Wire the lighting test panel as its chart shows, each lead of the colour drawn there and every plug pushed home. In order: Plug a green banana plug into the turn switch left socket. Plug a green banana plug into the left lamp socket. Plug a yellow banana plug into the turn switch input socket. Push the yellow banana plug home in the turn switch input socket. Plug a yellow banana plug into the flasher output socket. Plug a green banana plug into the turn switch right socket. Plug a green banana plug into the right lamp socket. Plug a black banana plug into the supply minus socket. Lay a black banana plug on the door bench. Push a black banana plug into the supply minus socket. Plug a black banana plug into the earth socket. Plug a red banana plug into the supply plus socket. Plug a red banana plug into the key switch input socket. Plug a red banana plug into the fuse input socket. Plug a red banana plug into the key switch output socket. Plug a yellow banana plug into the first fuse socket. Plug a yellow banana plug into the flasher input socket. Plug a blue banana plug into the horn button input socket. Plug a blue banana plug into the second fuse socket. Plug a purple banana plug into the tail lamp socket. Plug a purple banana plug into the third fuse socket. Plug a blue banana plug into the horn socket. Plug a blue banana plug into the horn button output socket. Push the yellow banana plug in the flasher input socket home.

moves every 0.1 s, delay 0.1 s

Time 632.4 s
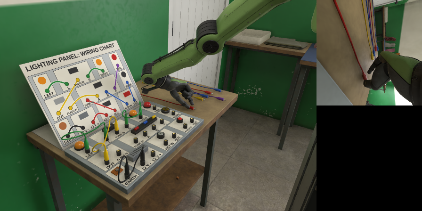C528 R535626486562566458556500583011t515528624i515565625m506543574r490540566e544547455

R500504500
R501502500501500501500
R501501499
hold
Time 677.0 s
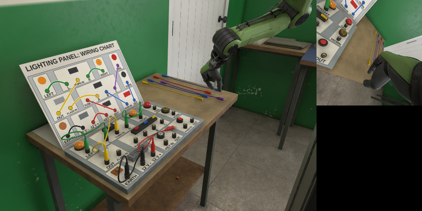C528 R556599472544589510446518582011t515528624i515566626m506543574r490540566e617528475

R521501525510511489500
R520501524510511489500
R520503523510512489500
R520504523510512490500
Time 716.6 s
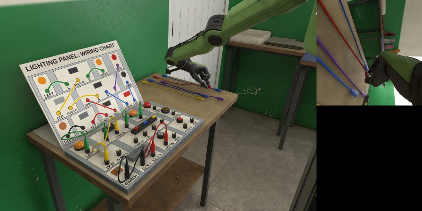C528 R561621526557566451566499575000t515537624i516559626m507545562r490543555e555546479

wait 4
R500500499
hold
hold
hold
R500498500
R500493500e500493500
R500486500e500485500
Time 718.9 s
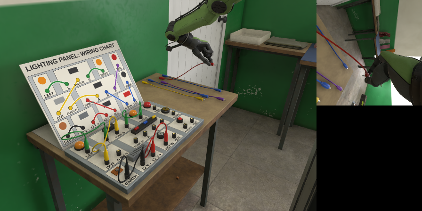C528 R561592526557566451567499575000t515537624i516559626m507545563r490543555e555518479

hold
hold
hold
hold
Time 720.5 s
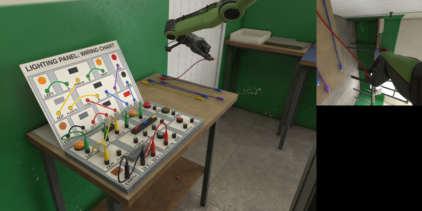C528 R560587529575556464540506591000t515537624i516559626m507545563r490543555e566523480

R498489508497482498500
R498489508498482498500
R498489507498483498500
R498487505499483498500
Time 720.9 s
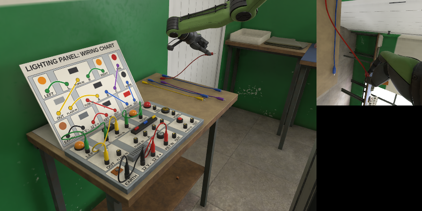C528 R559583533584552483515509598000t515537624i516559626m507545563r490543555e576524483

R498485504501482498500
R499484502501482498500
R499483501501483497500
R499482500502483497500
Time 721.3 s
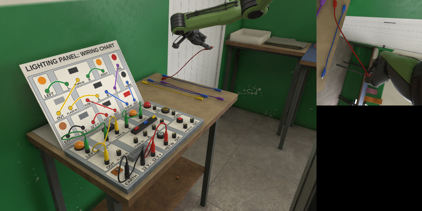C528 R558576536587549506489508599000t515537624i516559626m507545563r490543555e586523487

R500481500503483497500
R501481498503483496500
R503481496503483496500
R504481496504484495500
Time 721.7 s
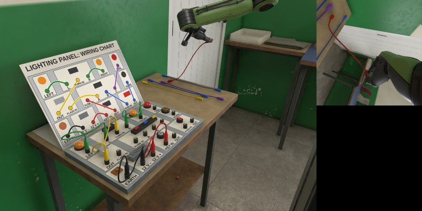C528 R558568536585543531464505593000t515537624i516559626m507545563r490543555e596517492

R505481496504484495500t503515495i503485495
R505480495504484494500t502513495i502486495
R504479494505484494500
R502478495506485495500
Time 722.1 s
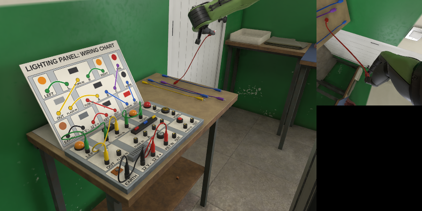C528 R560559535577534554442503582000t515537624i516559626m507545563r490543555e603506498

R500478497507486496500t502515495i503485495
R495478501508488498500t501513496i502487496
R489478505508491501500
R486480508508495504500t502513496i502486495
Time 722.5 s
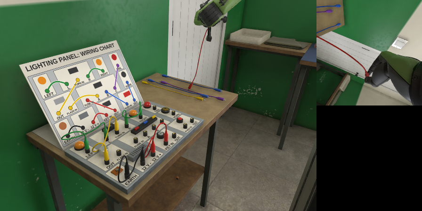C528 R558549535566524572427497568000t515537624i516559626m507545563r490543555e601491504

R486482509507497507500
R485482511507498508500
R484481512507499509500
R484481511506500509500
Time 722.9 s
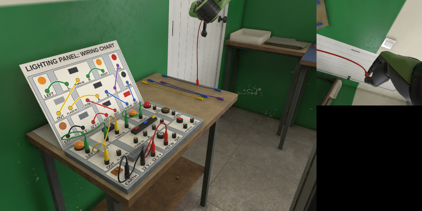C528 R551541540560522577425482564000t515537624i516559626m507545563r490543555e594482506

R486484509505500508500
R491488507504499506500
R495493504503499504500
R498496502
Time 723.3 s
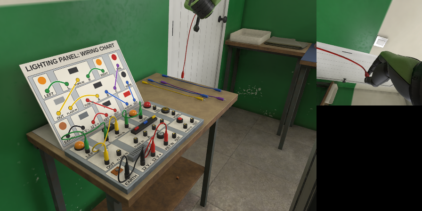C528 R546535544557523579427470562000t515537624i516559626m507545563r490543555e591478506

hold
hold
hold
hold
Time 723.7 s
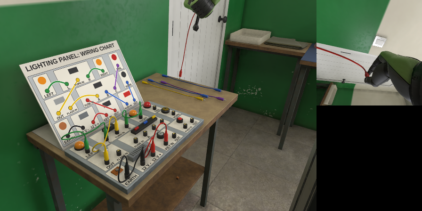C528 R546534544557523579427469561000t515537624i516559626m507545563r490543555e590477506

R500500499
hold
hold
hold
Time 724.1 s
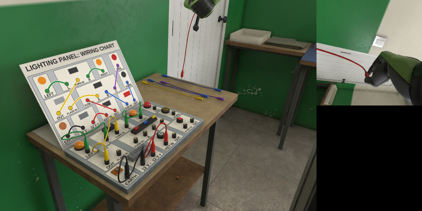C528 R546534544557523579427469561000t515537624i516559626m507545563r490543555e590477506

hold
hold
hold
hold
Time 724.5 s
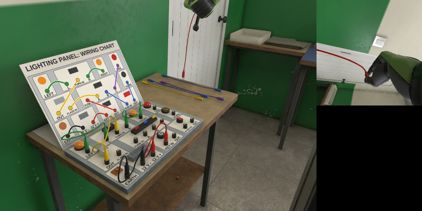C528 R546534544557523579427469561000t515537624i516559626m507545563r490543555e590477506

hold
hold
hold
hold
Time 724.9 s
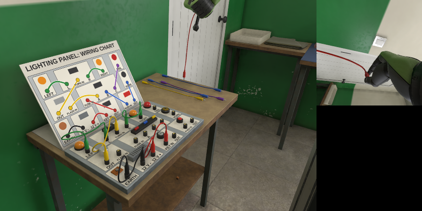C528 R546534544557523579427469561000t515537624i516559626m507545563r490543555e590477506

hold
hold
hold
hold
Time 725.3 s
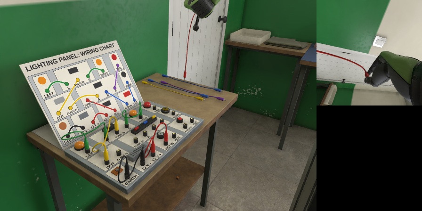C528 R546534544557523579427469561000t515537624i516559626m507545563r490543555e590477506

hold
hold
hold
hold
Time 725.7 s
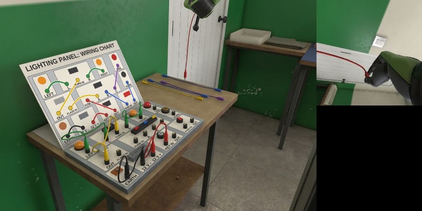C528 R546534544557523579427469561000t515537624i516559626m507545563r490543555e590477506

hold
hold
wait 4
R498499498500500499500
R496499495499498497500
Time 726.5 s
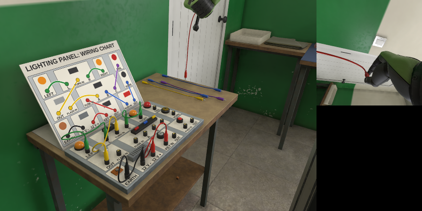C528 R546534544557523579427469561000t515537624i516559626m507545563r490543555e590477506

R493498489498496493500
R490497483497494490500
R487495478497492488500
R484493474496490487500
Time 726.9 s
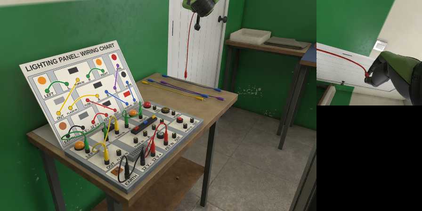C528 R543534540554520581421478558000t515537624i516559626m507545563r490543555e589477506

R481491471495488488500
R479489470494487490500
R479490470494487493500t501515495i502485495
R479492471493487497500t501514495i502487495
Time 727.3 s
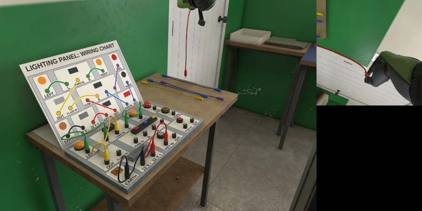C528 R534530528543517589410497544000t515537624i516559626m507545563r490543555e587475506

R479495471492487500500
R480498470491487502500t502515495i503485495
R481501470490487504500t502517494i503482494
R481503470489487505500t502520492i503480492
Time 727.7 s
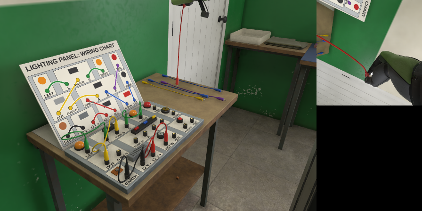C528 R525528515526528593403502526000t515537624i516559626m507545563r490543555e587475506

R482504470488487505500t502517494i502482493
R482504470488488506500t502514495i502485494m500500499
R482504471488489507500t502517493i503483493
R482504472487489507500t502516494i503485494e500501500
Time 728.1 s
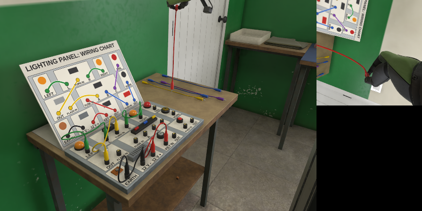C528 R516530502506544589400497508000t515537624i516559626m507545563r490543555e587476506

R483504473486489507500t502515495
R483503473486490507500t502518494i503483494
R482504473486491507500t502520492i503480492
R482504476486491507500t503523491i504478491m500500501e505513499
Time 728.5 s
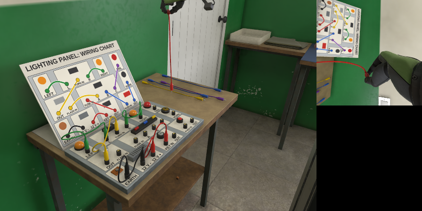C528 R508532489487561578401487494000t515537624i517559625m507545562r490543555e588478506

R486502484489493505500t503525489i504475488e482465501
R490501488492495503500t504527488i506472487e467440499
R492502488493497502500
R493503489493497502500t504524489i505476489
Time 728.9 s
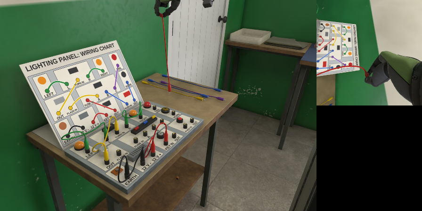C528 R502533481474571566403478487000t515538624i516559625m507545563r490543555e583469506

R495502491493497502500t502516494i503484494m500500499
R495502491491496502500t502513496i502487496
R492502488490495503500e506509501
R491502488491496503500
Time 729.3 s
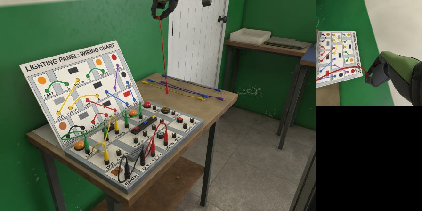C528 R499534476470577556405474485000t515537624i516559626m507545562r490543555e583470506

R493501490493497502500
R497500495
hold
hold
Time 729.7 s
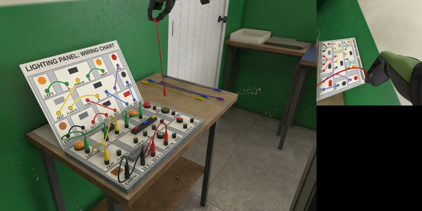C528 R496535472465581547406469483000t515537625i516559626m507545562r490543555e585472506

hold
hold
hold
hold
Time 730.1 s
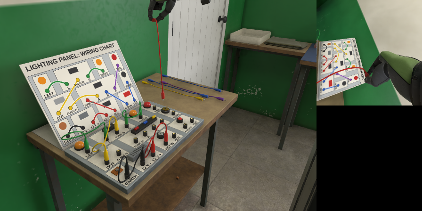C528 R496535472465581547406469484000t515537625i516559626m507545562r490543555e585472506

R500500500
hold
hold
hold
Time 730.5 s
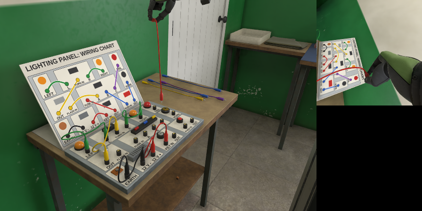C528 R496535472465581547406469483000t515537625i516559626m507545562r490543555e585473506

hold
R498500498498499500500
R496501495495498501500
R494503491492497501500
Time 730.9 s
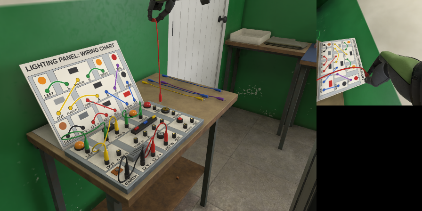C528 R496535471465582546406469483000t515537625i516559626m507545562r490543555e585472506

R492503488489496501500
R491504486486495501500
R491505484483494501500
R492506485482494500500
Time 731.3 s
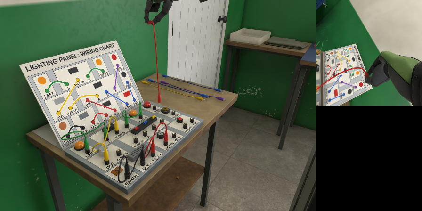C528 R492536466461587530408465483000t515537625i516559626m507545562r490543555e584471506

R494506486482494499500
R496506487482494498500
R497506489482495497500
R499507491482495496500
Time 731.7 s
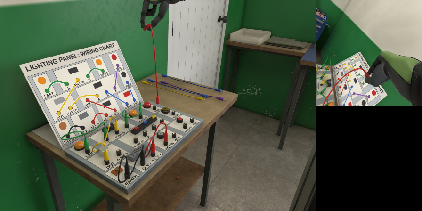C528 R490539459461592503409462485000t515537625i516559626m507545562r490543555e585472506

R502507492483494495500
R504507493483494494500
R506506494484495493500
R509506495485495491500
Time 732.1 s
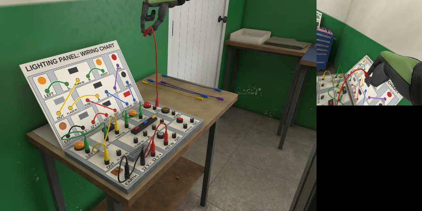C528 R491541454468592476407465487000t515537625i516559626m507545562r490543555e585472506

R511506496486495489500
R512506497486495488500
R514506499487495487500
R515505500488495486500
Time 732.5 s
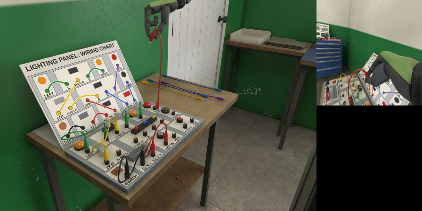C528 R496544452484588454404476487000t515537625i516559626m507545562r490543555e583470506

R516505500489496486500t502515495i503485495m500500501
R515504500491496487500t502513495i502486495
R513503501493497488500
R511502501495498490500
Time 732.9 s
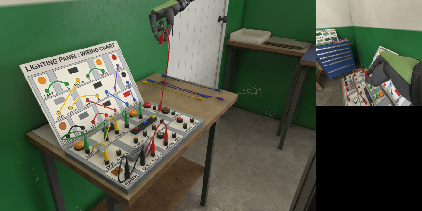C528 R503545451504580440402493483000t515537624i516559626m507545563r490543555e580466505

R509502500496498493500i502487495
R506501500497499495500
R503500500499500497500
R501500500500500498500
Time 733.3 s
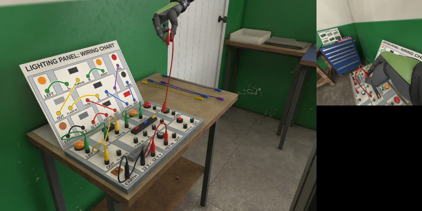C528 R507546451515575435402503481000t515537624i516559625m507545563r490543555e577464505

hold
hold
hold
hold
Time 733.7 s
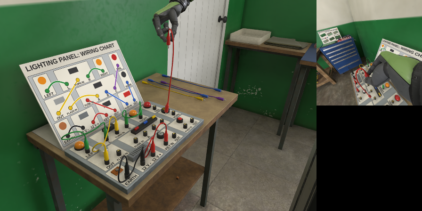C528 R508546451516574435402505481000t515537624i516559625m507545563r490543555e577464504

hold
hold
hold
hold
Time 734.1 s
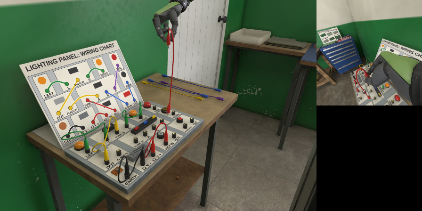C528 R508546451516574435402505481000t515537624i516559625m507545563r490543555e577464504

hold
hold
hold
hold
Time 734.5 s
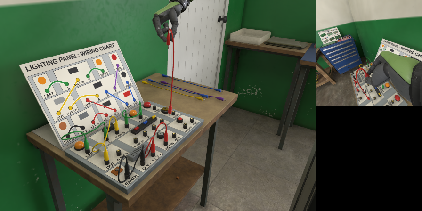C528 R508546451516574435402505481000t515537624i516559625m507545563r490543555e577464504

hold
hold
hold
hold
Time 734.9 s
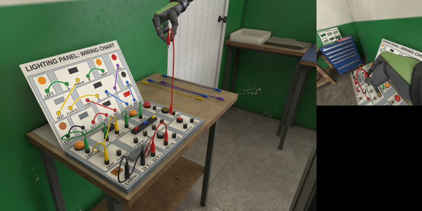C528 R508546451516574435402505481000t515537624i516559625m507545563r490543555e577464504

hold
hold
hold
hold
hold
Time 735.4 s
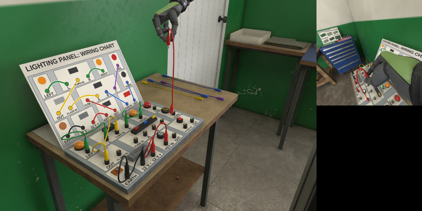C528 R508546451516574435402505481000t515537624i516559625m507545563r490543555e577464504

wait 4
R501501500
R502503500500501500500
R502506500501502499500
R503507501502502499500
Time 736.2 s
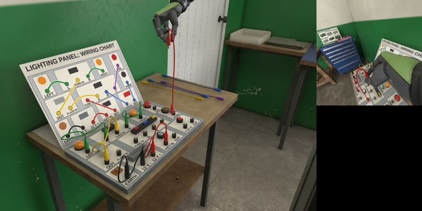C528 R508547451516574435402505481000t515537624i516559625m507545563r490543555e577464504

R503508501502502499500
R503508500502502499500
R504508500502502499500
R504508500502502499500
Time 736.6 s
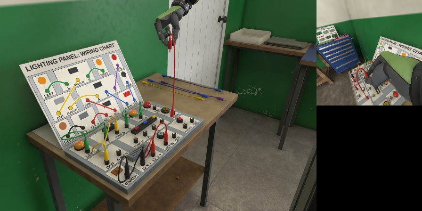C528 R509550452515576437401507485000t515537624i516559625m507545563r490543555e577465505

R504508500502502499500
R504507501501502499500
R504507501501503498500
R504508501502503498500
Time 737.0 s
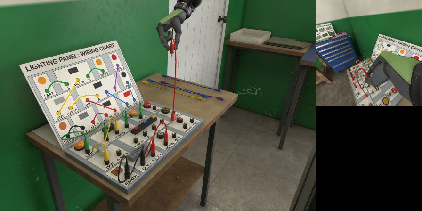C528 R511554452514577438401509488000t515537624i516559625m507545563r490543555e578466505

R504507500502502499500
R504506500501502500500
R501504499498507502500
R498503498494512506500
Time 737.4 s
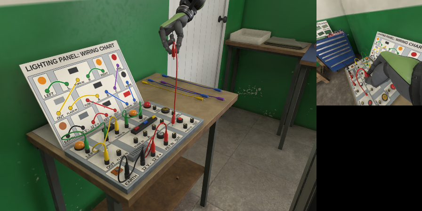C528 R512557453513578439401511492000t515537624i516559625m507545563r490543555e579467505

R496502498493515508500
R495502497492515508500
R493502495492515507500
R492503493493516506500
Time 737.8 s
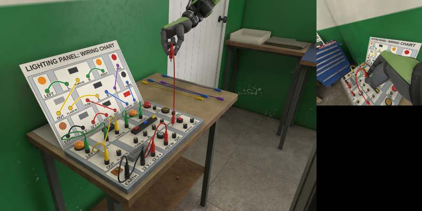C528 R510557452493572431401501511000t515537624i516559625m507545563r490543555e592481506

R492504493493516506500
R491504493493516507500
R490504492494517506500
R489506491495517505500
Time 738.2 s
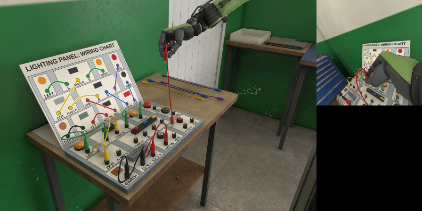C528 R505558450470563428406494534000t515537624i516559625m507545563r490543555e605499501

R487508490495517504500
R485509488495518503500
R482512487497517501500
R480514486498516499500
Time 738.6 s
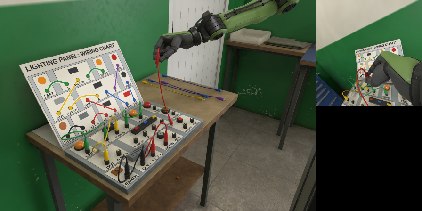C528 R499561447449555434418493557000t515537624i516559625m507545563r490543555e613521487

R479516485499513497500
R478518484500510496500
R479519484501507496500
R480520484501505495500t502515495i503485495
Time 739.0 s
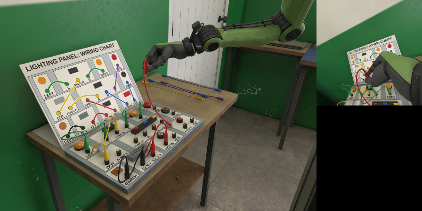C528 R489568441438556444431496572000t515537624i516559625m507545563r490543555e611541466

R482522483501502496500t502513496i502487496
R484523483501501497500
R487524482501499497500
R490525481t502515495i503485494
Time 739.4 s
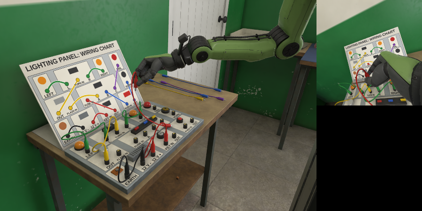C528 R481578434439560448434499575000t515537624i516559626m507545563r490543555e603549450

R492526481500498499500t502513496i503486495
R495527482500498499500i502487495
R499527483500498499500
R502527483500498500500
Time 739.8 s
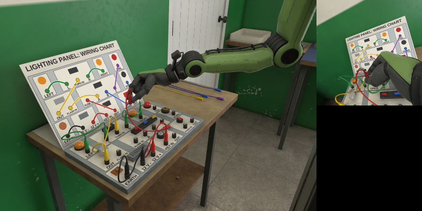C528 R478589426442561446432500574000t515537624i517559626m507545563r490543555e598552439

R504525484500498500500
R507523486500498500500
R507518489
R507514492500499500500
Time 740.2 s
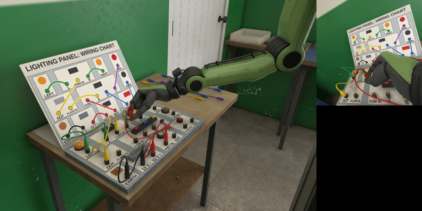C528 R479600419444561445430500571000t515537624i516559625m507545563r490543555e597554432

R505509495
R504506497
hold
hold
